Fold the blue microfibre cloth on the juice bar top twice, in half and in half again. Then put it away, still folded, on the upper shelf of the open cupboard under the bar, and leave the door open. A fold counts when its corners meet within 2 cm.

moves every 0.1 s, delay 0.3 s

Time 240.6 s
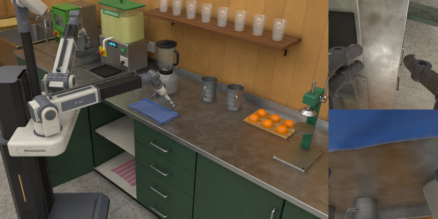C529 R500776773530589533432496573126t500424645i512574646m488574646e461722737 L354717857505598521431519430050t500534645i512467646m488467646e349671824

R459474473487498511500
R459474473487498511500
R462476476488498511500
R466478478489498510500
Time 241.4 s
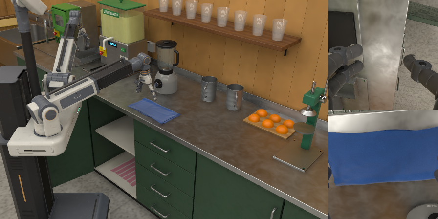C529 R470756753504600504428500570126t500424645i512574646m488574646e448699735 L354717857505598521431519430050t500534645i512467646m488467646e349671824

hold
hold
hold
hold
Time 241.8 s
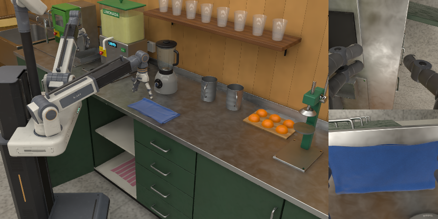C529 R467754751500600501428500569126t500424645i512574646m488574646e447698735 L354717857505598521431519430050t500534645i512467646m488467646e349671824

R501499498
hold
R500499499
hold
hold
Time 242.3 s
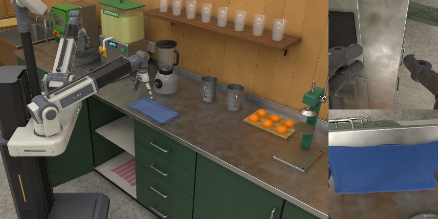C529 R467754751500600500428500569126t500424645i512574646m488574646e448698735 L354717857505598521431519430050t500534645i512467646m488467646e349671824

R501499500500513500500t500505500i500495500m500495500
R502498501500527500500t500513500i500487500m500488500
R503498503500539500500m500488500
R504499504500547500500t500511500i500489500m500489500
R504499504500552501500t500507500i500489500m500489500
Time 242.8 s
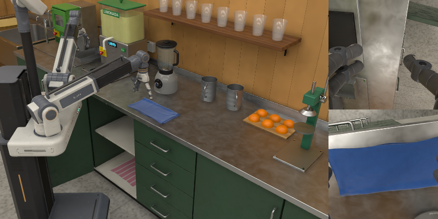C529 R468754751500600500442500582122t500430646i512568647m488569647e448698736 L354717857505598521431519430050t500534645i512467646m488467646e349671824

R504499503500552501500t500506500i500488500m500488500
R504499503500552500500t500505500i500488500m500488500
R504499504500552500500t500506500i500488500m500488500
R504498504500552500500t500507500i500488500m500488500
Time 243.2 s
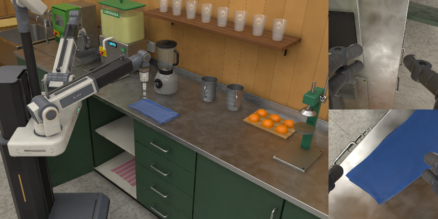C529 R470754754500600500511500599095t500441646i512554647m488554647e450698738 L354717857505598521431519430050t500534645i512467646m488467646e349671824

R504498504500552500500t500508500i500488500m500488500
R504499504500552500500t500509500i500489500m500489500
R504499504501552500500t500509500i500495500m500495500
R504499503501552500500t500509500i500496500m500496500
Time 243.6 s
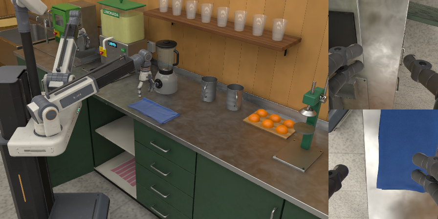C529 R472754756500600499577500564074t500449646i512540647m488540647e452698740 L354717857505598521431519430050t500534645i512467646m488467646e349671824

R504499503500553501500t500509500
R505499503500553501500t500501500i500498500m500498500
R505498504500551500500t500508499i500492499m500492499
R503498503500543500500t500502500i500499500m500499500
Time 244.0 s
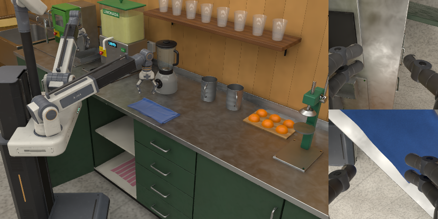C529 R473754758500600500600500493058t500459646i512534647m488534647e454698742 L354717857505598521431519430050t500534645i512467646m488467646e349671824

R502499502500533500500t500510499i500494499m500494499
R501499500500519500500t500502500i500503500m500503500
hold
hold
